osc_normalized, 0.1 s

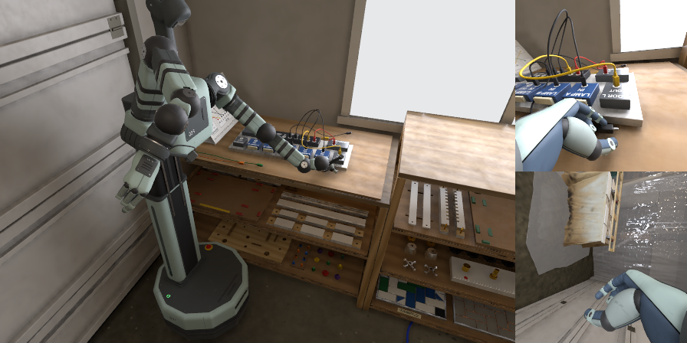R 352 -531 527, -55 -32 -77, 51 -86 0, 11, tips 13 22 104, 13 56 105, 6 37 62, -8 34 55. L 548 471 32, 47 45 -76, 69 -73 0, 13, tips 13 -22 104, 14 -59 106, 6 -37 62, -8 -34 55. Base. Camera 864 -879 996, -39 71 -58, 89 46 -3

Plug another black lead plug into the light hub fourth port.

[0.000, 0.000, 0.000, 0.000, 0.000, 0.000, 0.72, 0.000, 0.000, 0.000, 0.000, 0.000, 0.000, 0.000, 0.000, 0.000, 0.000, 0.000, 0.000, 0.003, -0.040, -0.002, 0.000, 0.000, 0.000, 0.72, 0.000, 0.000, 0.000, 0.000, 0.000, 0.000, 0.000, 0.000, 0.000, 0.000, 0.000, 0.000, 0.000, 0.000, 0.000]
